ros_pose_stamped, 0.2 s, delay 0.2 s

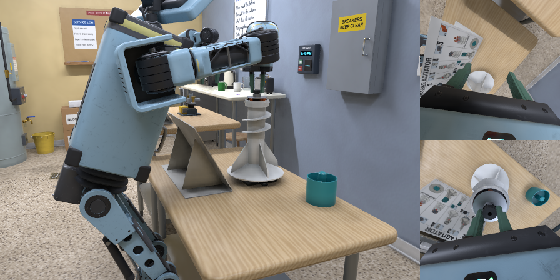R 510 44 379, 0 0 -100, 71 -71 0, 29. L 421 353 400, 0 0 -100, 95 31 0, 80. Base. Camera -125 -1123 494, 34 91 -24, 94 -35 -1
right_pose: {position: {x: 0.5097, y: 0.0438, z: 0.3789}, orientation: {x: -0.924, y: -0.382, z: -0.001, w: 0.001}}
right_gripper: {position: 0.0286}
left_pose: {position: {x: 0.4206, y: 0.3530, z: 0.4003}, orientation: {x: -0.587, y: -0.810, z: -0.001, w: 0.001}}
left_gripper: {position: 0.0799}
base: {forward: 0.0000, left: 0.0000, turn_left: 0.000}

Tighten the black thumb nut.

right_pose: {position: {x: 0.5098, y: 0.0438, z: 0.3779}, orientation: {x: -0.995, y: -0.103, z: -0.001, w: 0.002}}
right_gripper: {position: 0.0238}
left_pose: {position: {x: 0.4206, y: 0.3530, z: 0.4002}, orientation: {x: -0.587, y: -0.810, z: -0.001, w: 0.001}}
